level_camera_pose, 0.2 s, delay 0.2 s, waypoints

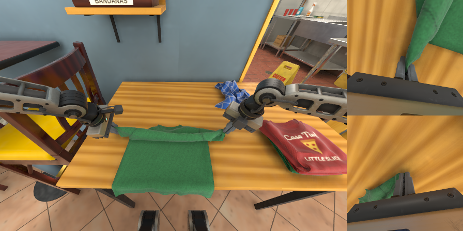R 221 380 295, -17 97 15, 82 22 -53, 2. L -240 397 304, 15 94 30, 2 30 -95, 4. Base. Head 0 45. Camera 416, 0 71 71, 100 0 0
R555595324483597515582522447002 L440599326515594530502530405004 B500500500 E500500

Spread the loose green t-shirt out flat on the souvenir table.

R555595331483597516582523447004 L440599334515593535503535406006 E500498
